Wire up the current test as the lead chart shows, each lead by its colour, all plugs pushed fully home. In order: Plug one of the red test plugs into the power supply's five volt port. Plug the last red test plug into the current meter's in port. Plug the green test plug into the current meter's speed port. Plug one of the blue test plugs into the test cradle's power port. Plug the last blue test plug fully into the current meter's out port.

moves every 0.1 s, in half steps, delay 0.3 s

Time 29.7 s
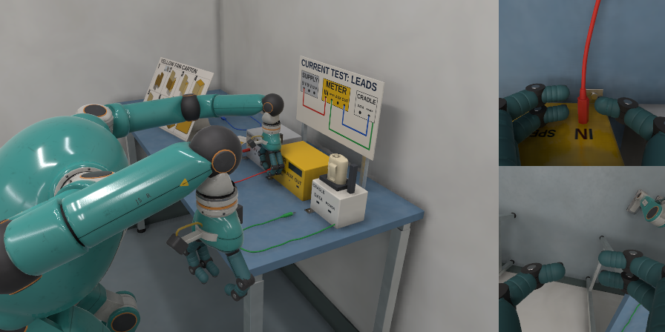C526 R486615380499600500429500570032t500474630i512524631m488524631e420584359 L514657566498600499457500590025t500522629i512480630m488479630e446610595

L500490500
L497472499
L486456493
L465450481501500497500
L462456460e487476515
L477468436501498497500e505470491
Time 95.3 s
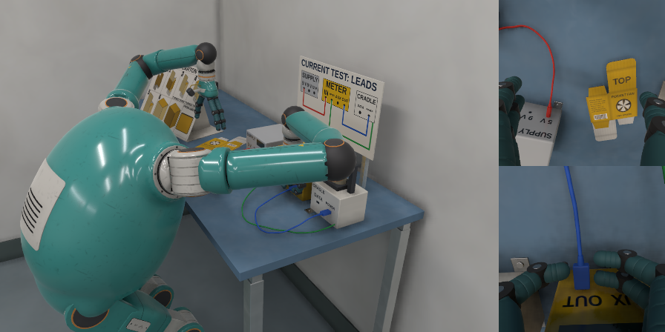C526 R529657536500600500453500588022t500480630i512519631m488519631e545597462 L461625605500600500436500577126t500575645i512426647m488426647e397586639

Rt500504500i500495500m500495500
Rt500501500i500495500m500500499
Rt500499499i500495500m500501499
Ri500495500
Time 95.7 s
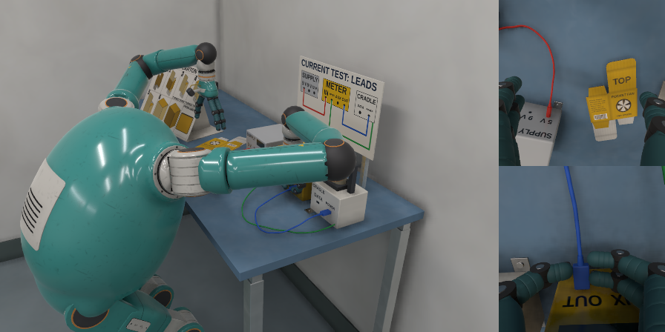C526 R529657536500600500453500588014t500482630i512513631m488514631e545597462 L461625605500600500436500577126t500575645i512426647m488426647e397586639

Rt500501500i500498500m500499500
Rt500509496i500495497m500493497
Rt500516491i500490493m500487494
Rt500520486i500485489m500483490
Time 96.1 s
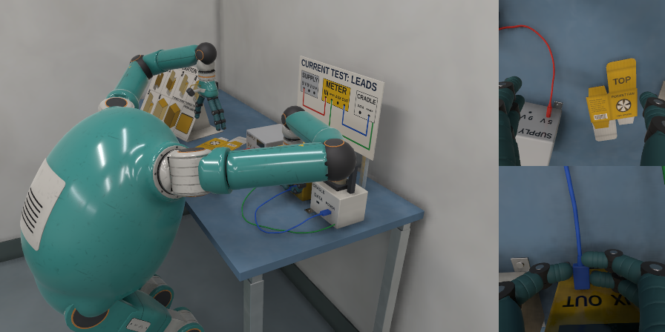C526 R529657536500600500453500588012t500482629i512507631m488515631e545597462 L461625605500600500436500577126t500575645i512426647m488426647e397586639

Rt500519487
Rt500520487i500483488m500483490
R501500502
R503500503
